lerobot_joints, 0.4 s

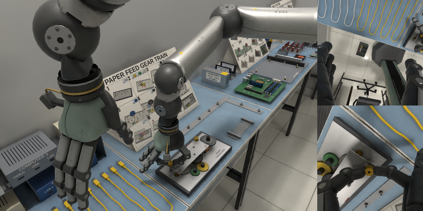R joints 93 -3 -108 82 -73 5 148, 483 79 856, 0 0 -100, 88 47 0, 11, tips 0 -17 129, 23 89 140, 0 12 130, -23 94 136. L joints -18 145 18 113 -56 42 -125, 474 341 1120, 0 0 -100, 0 -100 0, 126, tips 0 76 145, 23 -74 147, 0 -74 147, -23 -74 147. Torso joints 725. Base. Camera 233 533 1426, 44 -71 -55, -87 -49 -5
{"right_j1.pos": 93.0, "right_j2.pos": -3.3, "right_j3.pos": -107.7, "right_j4.pos": 82.5, "right_j5.pos": -72.5, "right_j6.pos": 5.3, "right_j7.pos": 147.8, "right_grip.pos": 9, "right_thumb_x.pos": 0.0, "right_thumb_y.pos": -16.8, "right_thumb_z.pos": 128.6, "right_index_x.pos": 23.0, "right_index_y.pos": 88.7, "right_index_z.pos": 140.1, "right_middle_x.pos": 0.0, "right_middle_y.pos": 12.2, "right_middle_z.pos": 130.4, "right_ring_x.pos": -23.0, "right_ring_y.pos": 94.0, "right_ring_z.pos": 136.5, "left_j1.pos": -17.9, "left_j2.pos": 145.2, "left_j3.pos": 18.5, "left_j4.pos": 112.9, "left_j5.pos": -55.8, "left_j6.pos": 42.3, "left_j7.pos": -124.9, "left_grip.pos": 100, "left_thumb_x.pos": 0.0, "left_thumb_y.pos": 75.7, "left_thumb_z.pos": 144.9, "left_index_x.pos": 23.0, "left_index_y.pos": -74.1, "left_index_z.pos": 146.5, "left_middle_x.pos": 0.0, "left_middle_y.pos": -74.1, "left_middle_z.pos": 146.5, "left_ring_x.pos": -23.0, "left_ring_y.pos": -74.1, "left_ring_z.pos": 146.5, "t1.pos": 725.1, "forward.pos": 0.0, "left.pos": 0.0, "turn_left.pos": 0.0}

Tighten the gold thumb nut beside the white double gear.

{"right_j1.pos": 92.9, "right_j2.pos": -3.2, "right_j3.pos": -107.6, "right_j4.pos": 82.3, "right_j5.pos": -72.7, "right_j6.pos": 5.3, "right_j7.pos": 148.5, "right_grip.pos": 9, "right_thumb_x.pos": 0.0, "right_thumb_y.pos": -17.8, "right_thumb_z.pos": 128.6, "right_index_x.pos": 23.0, "right_index_y.pos": 89.7, "right_index_z.pos": 140.1, "right_middle_x.pos": 0.0, "right_middle_y.pos": 12.1, "right_middle_z.pos": 130.4, "right_ring_x.pos": -23.0, "right_ring_y.pos": 94.3, "right_ring_z.pos": 136.7, "left_j1.pos": -18.0, "left_j2.pos": 145.2, "left_j3.pos": 18.5, "left_j4.pos": 112.9, "left_j5.pos": -55.8, "left_j6.pos": 42.2, "left_j7.pos": -124.9, "left_grip.pos": 100, "left_thumb_x.pos": 0.0, "left_thumb_y.pos": 75.7, "left_thumb_z.pos": 144.9, "left_index_x.pos": 23.0, "left_index_y.pos": -74.1, "left_index_z.pos": 146.5, "left_middle_x.pos": 0.0, "left_middle_y.pos": -74.1, "left_middle_z.pos": 146.5, "left_ring_x.pos": -23.0, "left_ring_y.pos": -74.1, "left_ring_z.pos": 146.5, "t1.pos": 725.1, "forward.pos": 0.0, "left.pos": 0.0, "turn_left.pos": 0.0}
